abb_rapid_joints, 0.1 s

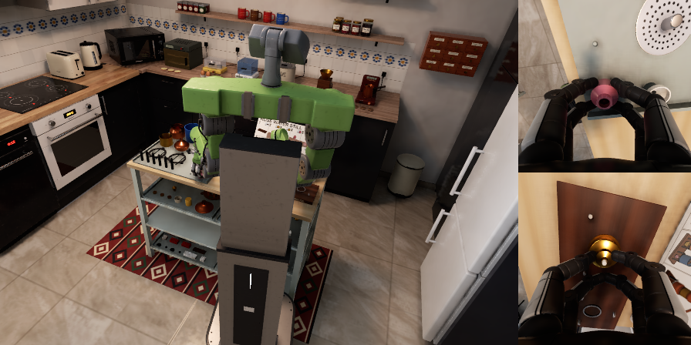R joints -24 10 19 74 135 128 159, 478 -4 59, 1 1 -100, 100 0 1, 16, tips 18 -17 145, 18 16 144, -18 5 142, -18 -5 142. L joints 29 -3 37 62 140 118 -89, 438 408 30, 0 0 -100, 94 -35 0, 16, tips 19 15 145, 18 -17 146, -18 -17 146, -18 17 145. Torso joints 825. Base. Camera -989 -100 1109, 81 10 -58, 17 -98 6
T_ROB_R: MoveAbsJ [-24.4,10.0,18.6,73.6,135.3,127.5,159.0], vmax, fine, tool0;
T_ROB_R: g_MoveTo 16.4;
T_ROB_R: Set_thumb [18.1,-16.6,145.4];
T_ROB_R: Set_index [18.4,15.8,144.0];
T_ROB_R: Set_middle [-18.4,4.6,141.5];
T_ROB_R: Set_ring [-18.4,-5.0,141.7];
T_ROB_L: MoveAbsJ [28.8,-3.1,36.6,62.3,139.5,118.2,-89.3], vmax, fine, tool0;
T_ROB_L: g_MoveTo 16.1;
T_ROB_L: Set_thumb [18.8,15.4,145.4];
T_ROB_L: Set_index [18.4,-16.8,145.7];
T_ROB_L: Set_middle [-18.4,-16.9,145.5];
T_ROB_L: Set_ring [-18.4,16.5,145.4];
Set_torso [825.0];
Set_base [0.0,0.0,0.0];

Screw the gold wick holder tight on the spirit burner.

T_ROB_R: MoveAbsJ [-24.5,10.3,18.0,72.9,135.2,126.9,159.8], vmax, fine, tool0;
T_ROB_R: g_MoveTo 1.5;
T_ROB_R: Set_thumb [18.7,13.0,129.8];
T_ROB_R: Set_index [18.4,-24.0,120.8];
T_ROB_R: Set_middle [-18.4,-23.2,123.3];
T_ROB_R: Set_ring [-18.4,22.9,123.4];
T_ROB_L: MoveAbsJ [28.7,-2.9,36.6,62.2,139.4,118.3,-89.3], vmax, fine, tool0;
T_ROB_L: g_MoveTo 1.0;
T_ROB_L: Set_thumb [17.8,6.6,141.7];
T_ROB_L: Set_index [23.4,-2.8,139.7];
T_ROB_L: Set_middle [-13.4,-4.0,140.6];
T_ROB_L: Set_ring [-13.4,2.5,140.3];
